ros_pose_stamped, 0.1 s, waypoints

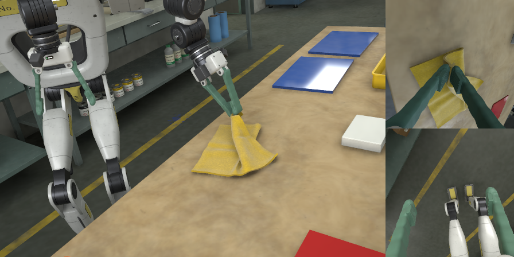R 428 71 963, 0 0 -100, 0 -100 0, 124. L 491 515 879, 41 34 -85, 66 52 53, 3. Camera 1435 287 1349, -88 10 -47, 18 98 -13
right_pose: {position: {x: 0.4278, y: 0.0710, z: 0.9627}, orientation: {x: 1.000, y: 0.001, z: 0.000, w: 0.000}}
right_gripper: {position: 0.1240}
left_pose: {position: {x: 0.4910, y: 0.5146, z: 0.8790}, orientation: {x: 0.418, y: 0.865, z: 0.251, w: 0.118}}
left_gripper: {position: 0.0025}

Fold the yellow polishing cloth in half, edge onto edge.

right_pose: {position: {x: 0.4277, y: 0.0710, z: 0.9627}, orientation: {x: 1.000, y: 0.001, z: 0.000, w: 0.000}}
left_pose: {position: {x: 0.4859, y: 0.5084, z: 0.8587}, orientation: {x: 0.418, y: 0.867, z: 0.245, w: 0.119}}
left_gripper: {position: 0.0000}
